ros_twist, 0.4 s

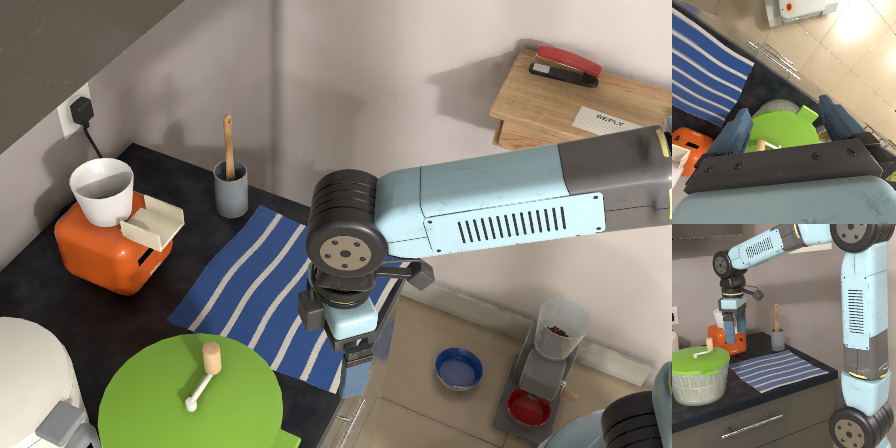R 562 -193 251, 0 0 -100, 0 100 0, 94. Camera 790 291 1024, -28 -64 -72, -93 35 6

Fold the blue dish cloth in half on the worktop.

twist: {linear: {x: -0.015, y: -0.027, z: -0.023}, angular: {x: 0.00, y: 0.00, z: -0.54}}
gripper: {position: 0.077}
